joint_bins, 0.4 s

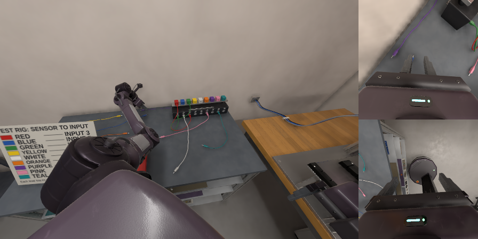R joints 147 46 -115 137 -74 39 -148, 325 -157 1118, 0 0 -100, -56 -83 0, 110. L joints 37 23 74 70 -29 -97 -51, 439 684 915, 45 -4 -89, -9 -100 0, 30. Torso joints 750. Base. Head 42 45. Camera 115 56 1463, 52 47 -71, 67 -74 0

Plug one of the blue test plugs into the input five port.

128 128 128 128 128 128 128 255 127 158 118 77 117 130 102 69 128 128 128 128 128 128
